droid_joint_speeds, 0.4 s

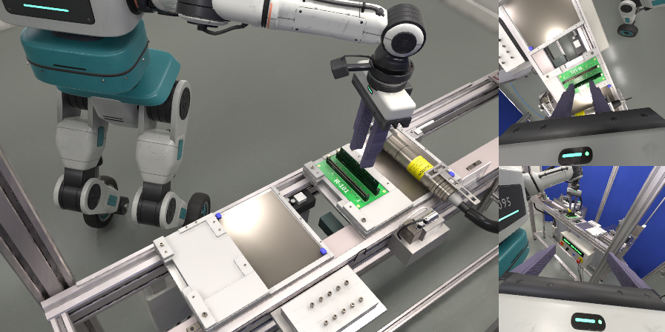R joints 34 40 1 127 -70 85 -27, 361 -98 209, 10 93 -34, 99 -7 10, 128. L joints 120 25 93 69 -119 -87 24, 300 682 97, 3 -4 -100, -89 -45 -2, 37. Torso joints 280. Camera 935 591 747, -64 -13 -75, -21 98 1

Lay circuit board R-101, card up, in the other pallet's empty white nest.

[-0.01, 0.00, 0.00, 0.00, 0.00, 0.00, 0.00, 0.00, -0.15, -0.53, -0.01, 0.59, 0.03, 0.58, -0.44, 0.84, 0.001]
